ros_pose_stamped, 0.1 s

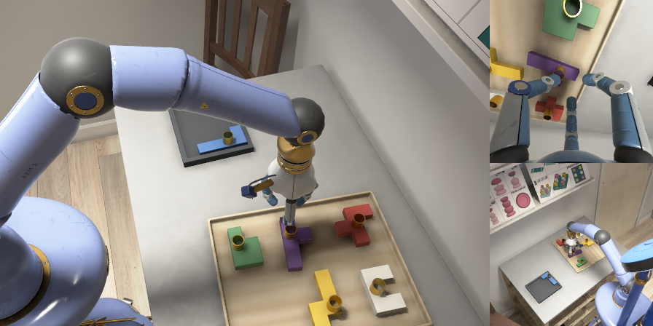R 596 36 97, 0 0 -100, 27 96 0, 41, tips 0 -28 146, 25 14 146, -25 15 146. Base. Camera 393 -410 864, 15 59 -79, 97 -24 1
pose: {position: {x: 0.5956, y: 0.0361, z: 0.0975}, orientation: {x: -0.135, y: -0.991, z: -0.002, w: 0.002}}
gripper: {position: 0.0411}
thumb: {thumb_x: 0.0000, thumb_y: -0.0283, thumb_z: 0.1461}
index: {index_x: 0.0247, index_y: 0.0143, index_z: 0.1465}
middle: {middle_x: -0.0249, middle_y: 0.0147, middle_z: 0.1461}
base: {forward: 0.0000, left: 0.0000, turn_left: 0.000}

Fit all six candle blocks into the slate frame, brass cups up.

pose: {position: {x: 0.6001, y: 0.0197, z: 0.0852}, orientation: {x: -0.096, y: -0.995, z: -0.001, w: -0.002}}
gripper: {position: 0.0415}
thumb: {thumb_x: 0.0000, thumb_y: -0.0284, thumb_z: 0.1462}
index: {index_x: 0.0243, index_y: 0.0140, index_z: 0.1460}
middle: {middle_x: -0.0252, middle_y: 0.0149, middle_z: 0.1462}
